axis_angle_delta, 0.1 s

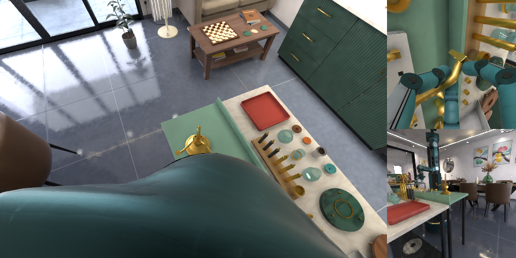R 278 -272 889, 34 -49 -80, 7 -84 54, 13, tips 0 -10 155, 22 13 152, -7 4 153. Base. Camera 91 18 1700, 44 13 -89, 28 -96 0

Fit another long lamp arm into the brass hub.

position: 0.7 0.3 0.0; rotation: 0.00 0.00 1.00 4.1; gripper: 0.0; thumb: 0.0 0.3 -0.2; index: -0.1 -0.1 0.0; middle: 0.3 -0.2 -0.1
base: 0.0 0.0 0.0
